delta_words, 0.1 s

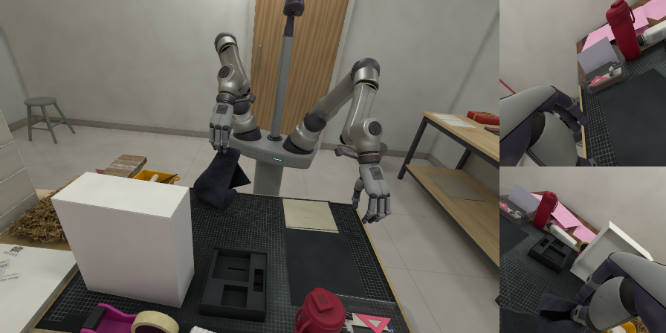R -63 394 787, -2 100 -7, -17 -7 -98, 0, tips 17 42 137, 23 59 139, 6 57 140, -12 52 134. L 384 493 607, -1 100 -1, -18 1 98, 50, tips 17 -18 137, 25 -84 138, 6 -85 138, -15 -86 134. Camera 654, 4 50 86, 100 -7 0

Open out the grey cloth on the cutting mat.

R right 14 up 35 near 12 tipnear 2 ccw 7 tipright 2 close 1t504539481i498476488m500484491r500501500 L close 1t500500500i500500500m500501499r500500500
